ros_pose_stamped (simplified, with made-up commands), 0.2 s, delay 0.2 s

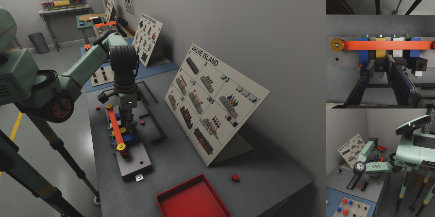R 459 -123 92, -14 1 -99, 0 100 1, 26. Base. Camera 426 -585 517, 27 72 -64, 91 -40 -6
pose: {position: {x: 0.4586, y: -0.1231, z: 0.0924}, orientation: {x: -0.002, y: -0.998, z: -0.005, w: 0.069}}
gripper: {position: 0.0264}
base: {forward: 0.0000, left: 0.0000, turn_left: 0.000}

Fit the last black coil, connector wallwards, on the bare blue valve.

pose: {position: {x: 0.4586, y: -0.1231, z: 0.0999}, orientation: {x: -0.002, y: -0.998, z: -0.005, w: 0.068}}
gripper: {position: 0.0404}
base: {forward: 0.0000, left: -0.0001, turn_left: 0.000}
